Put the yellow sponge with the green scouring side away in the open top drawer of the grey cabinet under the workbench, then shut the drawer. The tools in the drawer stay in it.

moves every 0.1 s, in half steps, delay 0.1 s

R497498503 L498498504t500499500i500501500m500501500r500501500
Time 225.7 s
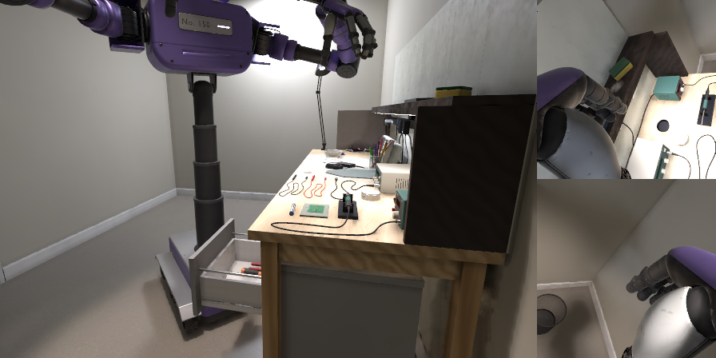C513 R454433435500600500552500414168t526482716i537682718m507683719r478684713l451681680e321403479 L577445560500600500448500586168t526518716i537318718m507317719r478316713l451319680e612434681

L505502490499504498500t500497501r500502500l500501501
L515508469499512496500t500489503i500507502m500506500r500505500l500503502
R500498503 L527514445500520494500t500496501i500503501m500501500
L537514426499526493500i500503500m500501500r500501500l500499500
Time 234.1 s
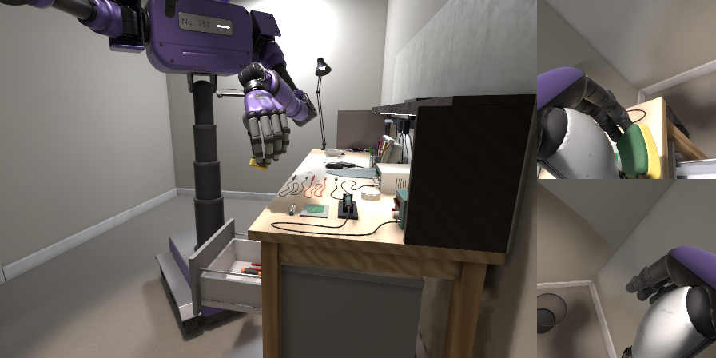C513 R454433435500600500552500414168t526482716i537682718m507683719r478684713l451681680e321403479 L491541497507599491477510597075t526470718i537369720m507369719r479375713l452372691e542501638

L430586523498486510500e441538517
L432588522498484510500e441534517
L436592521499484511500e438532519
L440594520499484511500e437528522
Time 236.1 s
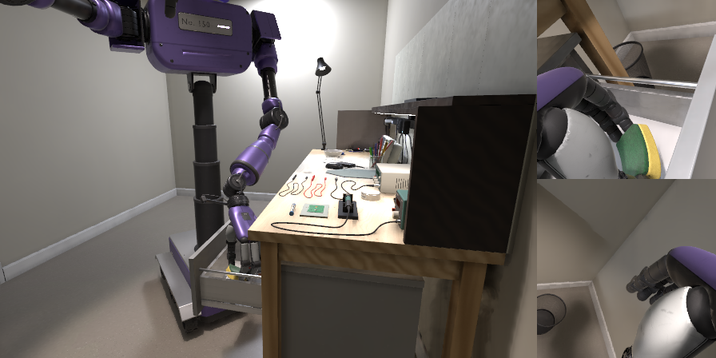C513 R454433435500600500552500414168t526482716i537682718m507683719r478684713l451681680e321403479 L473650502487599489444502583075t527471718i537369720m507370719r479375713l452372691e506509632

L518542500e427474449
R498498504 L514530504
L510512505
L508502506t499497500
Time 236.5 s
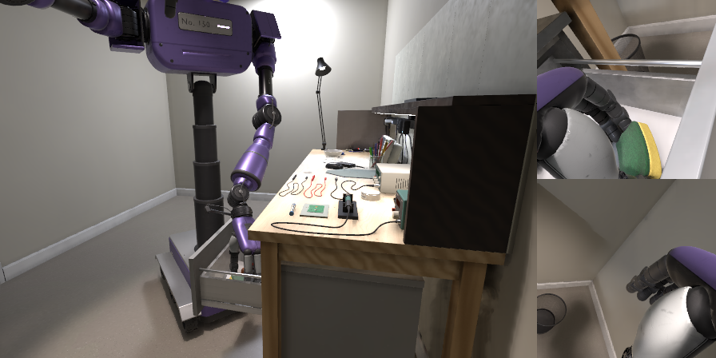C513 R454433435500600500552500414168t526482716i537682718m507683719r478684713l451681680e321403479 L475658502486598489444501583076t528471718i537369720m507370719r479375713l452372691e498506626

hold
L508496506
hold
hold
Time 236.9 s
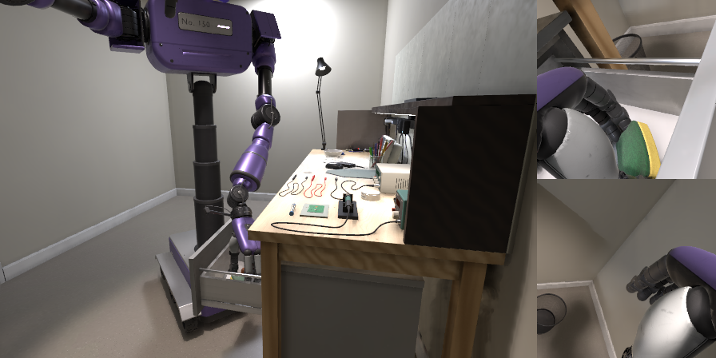C513 R454433435500600500552500414168t526482716i537682718m507683719r478684713l451681680e321403479 L475658502487598489444502583077t527472718i537369720m507370719r479375713l452372691e497506626

Li500502500m500501500
L507494505t499500500i500497500m500497500r500495501l500495501
Lt499508500i500489500m500488500r499484501l500486502
L507492505t499513500i500483500m500482500r500476500l501482501
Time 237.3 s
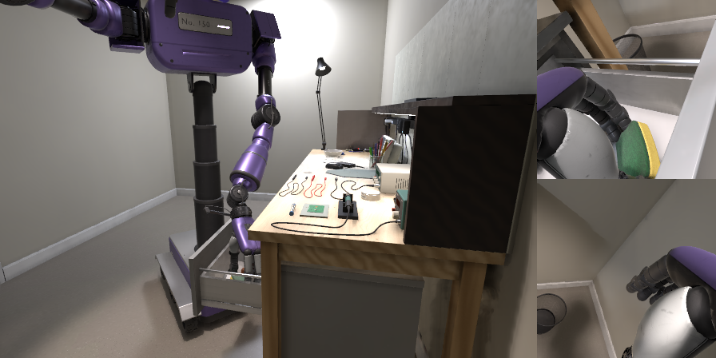C513 R454433435500600500552500414168t526482716i537682718m507683719r478684713l451681680e321403479 L475658502487599489444502583085t527475718i537364720m507364720r478369714l452365692e497506627

L504478505t499512500i500485500m500484500l500481499
L497458503r500489499
L490438501i500498500m500497500e545496501
L486430502l500498500e557488490
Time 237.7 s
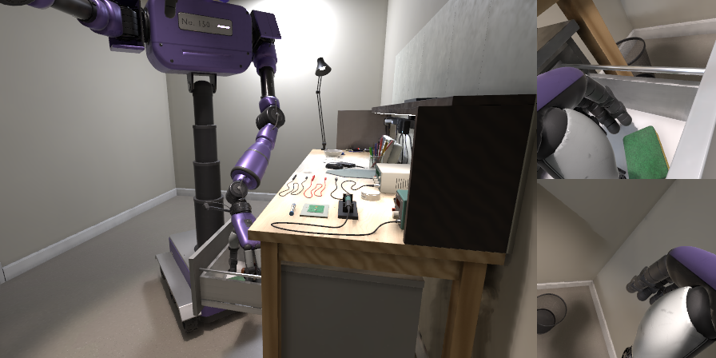C513 R454433435500600500552500414168t526482716i537682718m507683719r478684713l451681680e321403479 L475650502488599488443504582111t526487718i537349720m507349720r478349713l452346691e507508631

L484418503m500501500e563484491
L481404506e561484495
L480394507e556482494
L478390508e549480489
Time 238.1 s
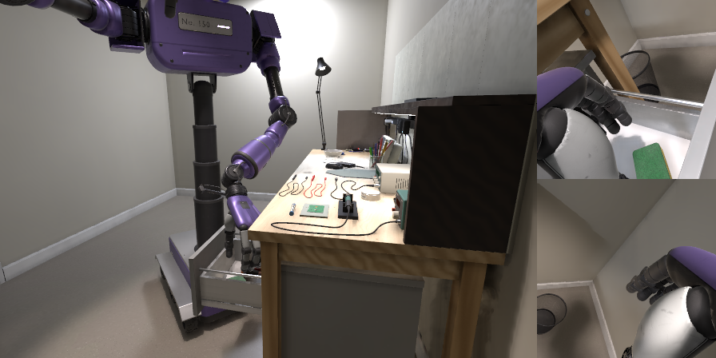C513 R454433435500600500552500414168t526482716i537682718m507683719r478684713l451681680e321403479 L471629503489598486442505582111t526487718i537350720m507350720r478349713l451345691e522507635

L472394511e539482487
L462400520t500501500i500499500m500501500r500501500l500499499e526486488
L445424537505498503500t500500499r500503500l500503500e503496495
L429450556503490503500t500496500i500501500r500506500l500505500e474510504
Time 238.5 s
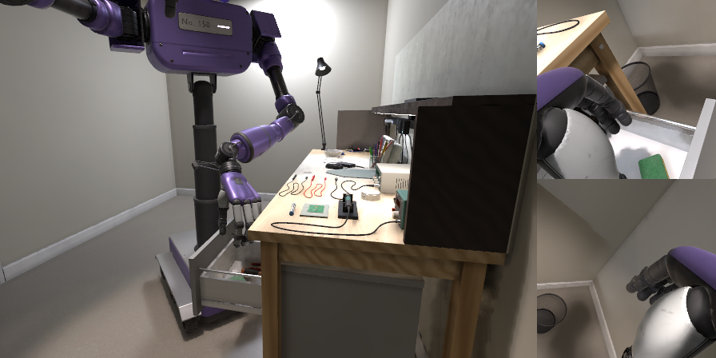C513 R454433435500600500552500414168t526482716i537682718m507683719r478684713l451681680e321403479 L463608507488598486441504581112t526487718i537349720m507350720r478349713l452346691e529506638

L414478569503486503500t500497500i500503500m500504500r500504500l500503500e451522513
L408496574503486503500t500495500i500504500m500505500r500504500l500503500e438528517
L411506577503486503500t500496500i500504500m500505500r500503500l500504500e433526518
L411508577501486502500t500496500i500504500m500505500r500504500e430524520
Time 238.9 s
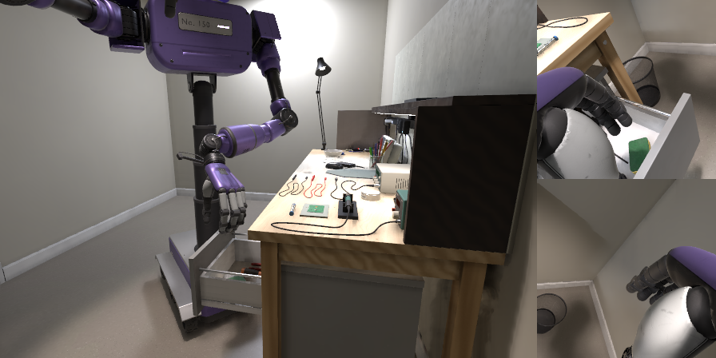C513 R454433435500600500552500414168t526482716i537682718m507683719r478684713l451681680e321403479 L445605522487598484432503573102t526482718i537353720m507355720r478355713l452352691e518513644

L411506577501488502500t500496500i500504500m500505500r500504500l500503500e429522522
L409506578501488502500t500496500i500504500m500505500r500504500l500503500e426520521
L411508577501486502500t500496500i500505500m500505500r500504500l500503500e423516521
L411510574501484502500t500496500i500505500m500504500r500504500l500503500e419514522
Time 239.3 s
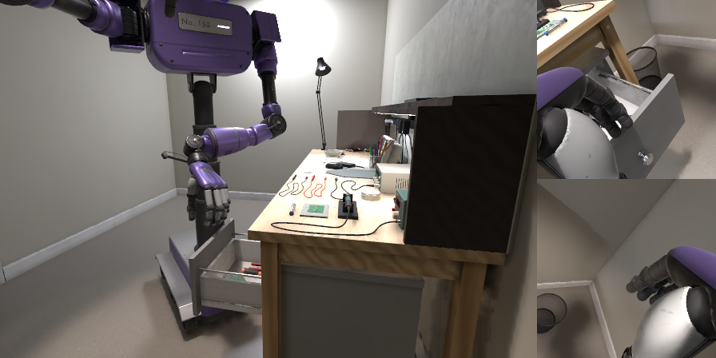C513 R454433435500600500552500414168t526482716i537682718m507683719r478684713l451681680e321403479 L426606538487597481424502565092t526477718i537358720m507361720r478360713l452356692e502518651

L417526569501484502500t500496500i500505500m500504500r500504500l500503500e419512522
L427550563500484503500t500496500i500505500l500503500e419508522
L451578545500486503500t500499500i500501500e431502515
L477598525500488503500t500496499i500503499m500502499e443496501
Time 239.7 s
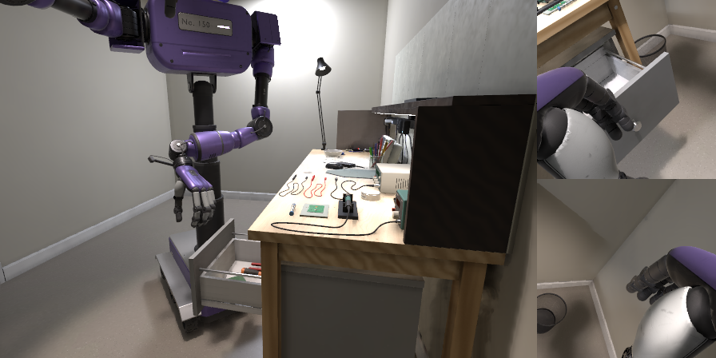C513 R453433435500600500552500414168t526482716i537682718m507683719r478684713l451681680e321403479 L411617549488597479417502555083t527473718i537364720m507365720r478364713l452360692e484520656

L498608510501490504500t500498500i500501500m500500499e454492492
L508604503501492504500t500496500i500503500m500501500e460490487
L523582499501492504500t500500501i500499500m500499500e478492484
L536552493i500499500
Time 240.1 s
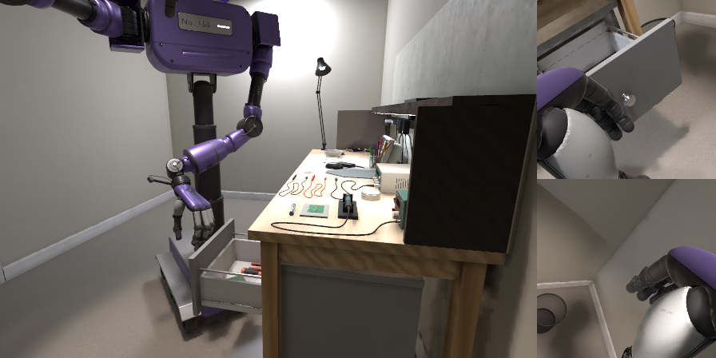C513 R453433435499600500552500414168t526482716i537682718m507683719r478684713l451681680e321403479 L412639550489597478413501549078t527470718i537366720m507366719r478364713l452360692e473519655

L535524491500498503500t500501500m500499500
hold
L503498500
hold
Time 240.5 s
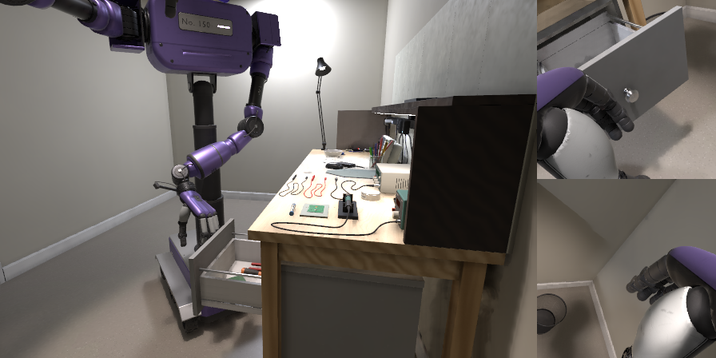C513 R454433435500600500552500414168t526482716i537682718m507683719r478684713l451681680e321403479 L416642549487597477412500548080t527471718i537365720m507365719r478364713l452360692e476519655

hold
L513500497
L530500492
L546500489
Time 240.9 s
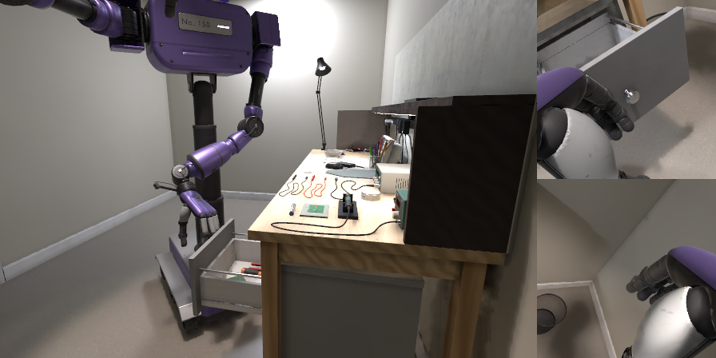C513 R454433435500600500552500414168t526482716i537682718m507683719r478684713l451681680e321403479 L419642548488597477412500548080t527471718i537365720m507365719r478364713l452360692e477519655

L549500489
L556498486
L574500481e559498489
L590500478e573498487
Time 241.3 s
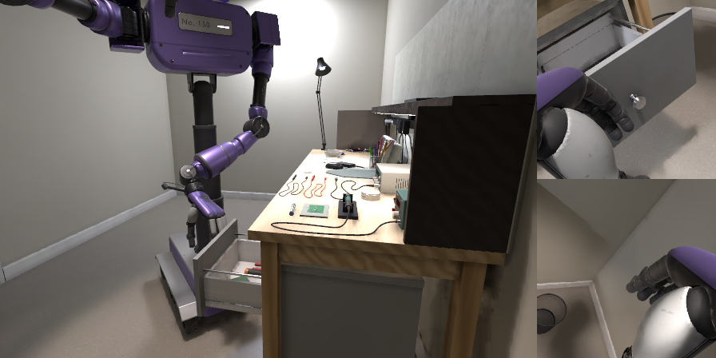C513 R453433435500600500552500414168t526482716i537682718m507683719r478684713l451681680e321403479 L431642545488597478412500548080t527471718i537365720m508367719r478365713l452360692e487520656

L601502476m499497500e577496489
L605500475r500498500e577496492
L607500474e576494493
L604498474e573492493
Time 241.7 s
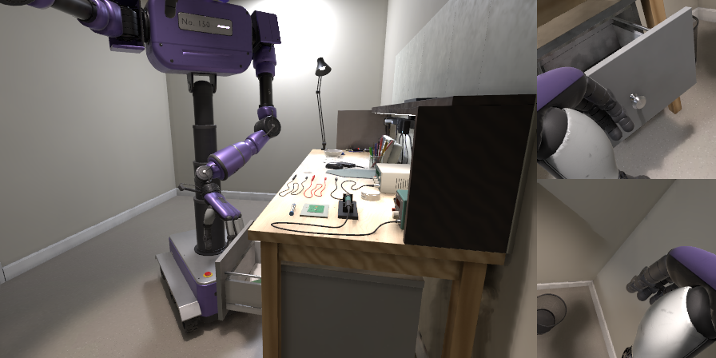C513 R453433435500600500552500414168t526482716i537682718m507683719r478684713l451681680e321403479 L452642540488597478412500548080t527471718i537365720m507365719r478364713l452360692e503520656

L604500474e567488489
L604500474e565486489
L605500475m500498501e560484490
L601498476e556484489
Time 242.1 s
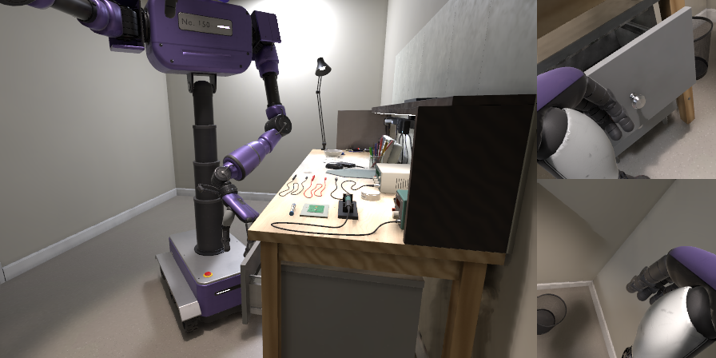C513 R454433435500600500552500414168t526482716i537682718m507683719r478684713l451681680e321403479 L473643535488597478412500548080t527471718i537365720m507365719r478363713l452360692e517518656

L595498476e549484487
L581498480e541486486
L564498485r499500500
L548498488m500500499
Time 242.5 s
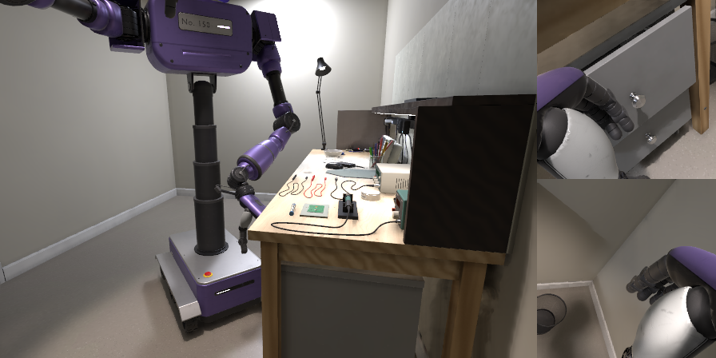C513 R454433435500600500552500414168t526482716i537682718m507683719r478684713l451681680e321403479 L490643531487597478412500548081t527471718i537365720m507364720r478363713l452360692e527515656

L536498493
L521498497
Lm500501500r501500500
L490496503
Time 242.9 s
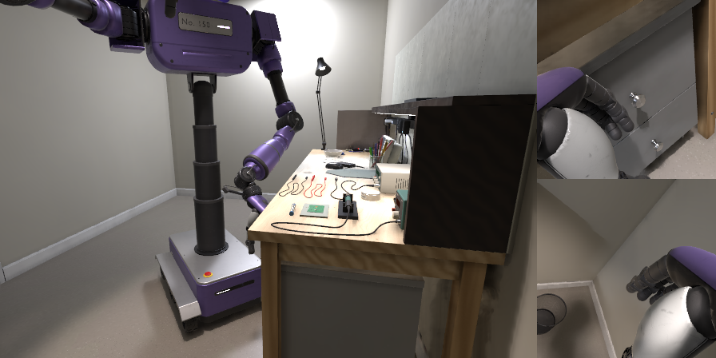C513 R454433435500600500552500414168t526482716i537682718m507683719r478684713l451681680e321403479 L495643530487597478412499548080t527471718i537365720m507365719r478364713l452360692e530514657

L472496508
L454494514
L439492518e464504486
L432492519e461504486
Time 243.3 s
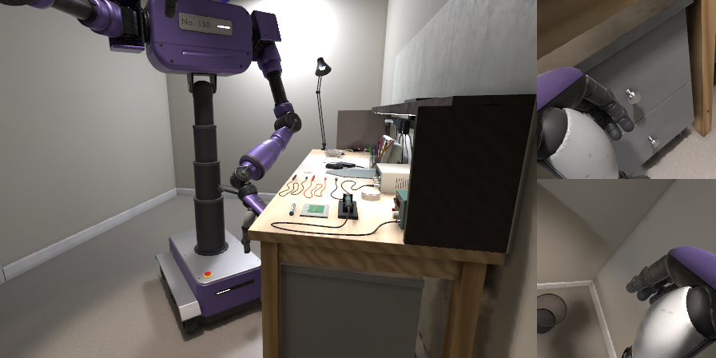C513 R454433435500600500552500414168t526482716i537682718m507683719r478684713l451681680e321403479 L487642532487597477412500548080t527471718i537365720m507365719r478364713l452360692e526516657

L429492519e457506487
L436494518e460506487
L442492516
L462496511
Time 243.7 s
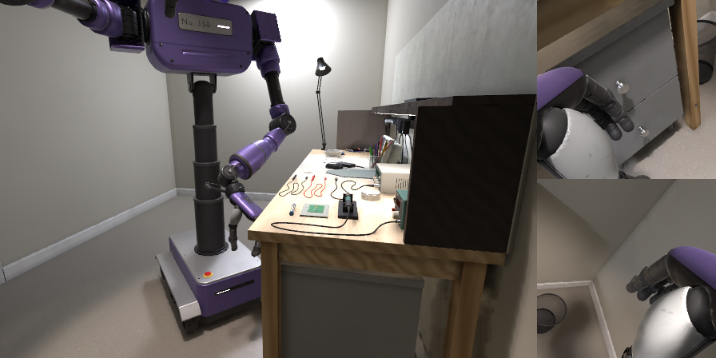C513 R454433435500600500552500414168t526482716i537682718m507683719r478684713l451681680e321403479 L473640535488597477412501548080t527471718i537365720m507365719r478364713l452360692e518518657

hold
hold
hold
hold
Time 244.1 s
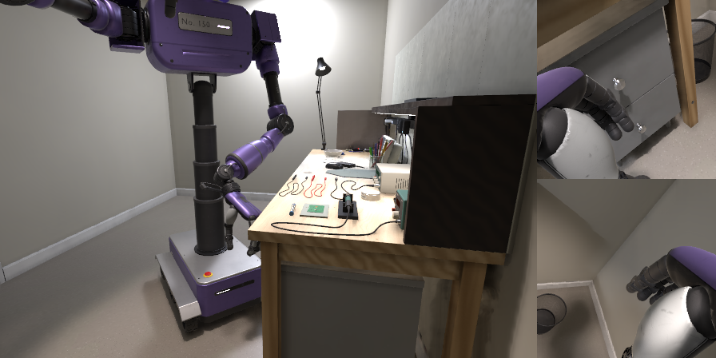C513 R454433435500600500552500414168t526482716i537682718m507683719r478684713l451681680e321403479 L472640536488597477412500548080t527471718i537365720m507365719r478364713l452360692e517518657

L498496501
hold
hold
hold
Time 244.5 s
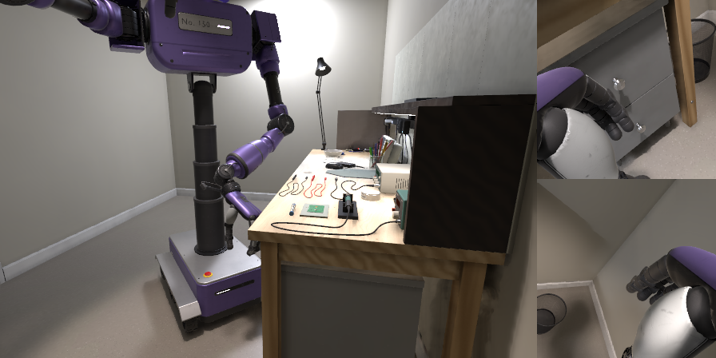C513 R454433435500600500552500414168t526482716i537682718m507683719r478684713l451681680e321403479 L471640536488597477412500548080t527471718i537365720m507365719r478364713l452360692e517518657

hold
hold
hold
hold
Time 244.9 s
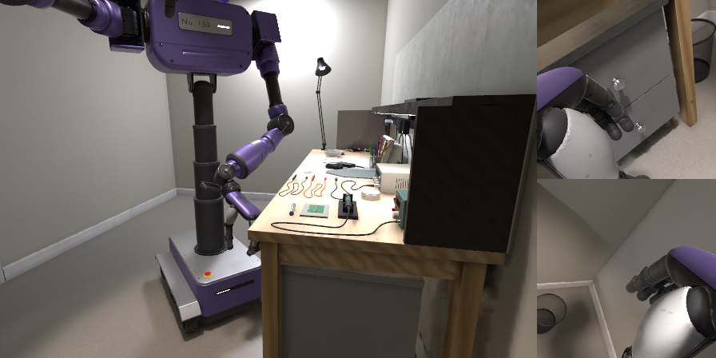C513 R454433435500600500552500414168t526482716i537682718m507683719r478684713l451681680e321403479 L471640536488597477412500548080t527471718i537365720m507365719r478364713l452360692e517518657

hold
hold
hold
hold
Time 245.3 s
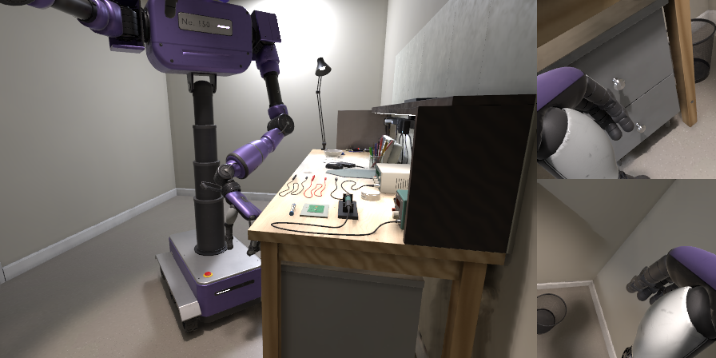C513 R454433435500600500552500414168t526482716i537682718m507683719r478684713l451681680e321403479 L471640536488597477412500548080t527471718i537365720m507365719r478364713l452360692e517518657

done
